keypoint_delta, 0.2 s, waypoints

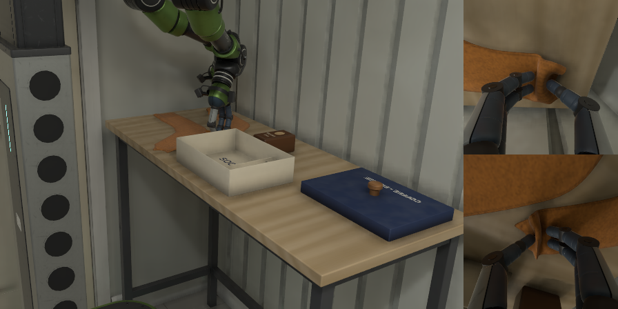R -23 480 1520, 0 100 1, 43 0 90, 18, tips 0 -17 144, 12 17 145, -12 18 145. L -31 479 1803, 0 100 0, -49 0 87, 18, tips 0 17 144, 12 -18 146, -12 -18 146. Base. Camera 497, 1 34 94, 100 -3 0

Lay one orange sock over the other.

R502502505503500505497500493t500503499i500497499m500496499 L503501496504500494497500505t500496499i500503499m500504499 B500500500
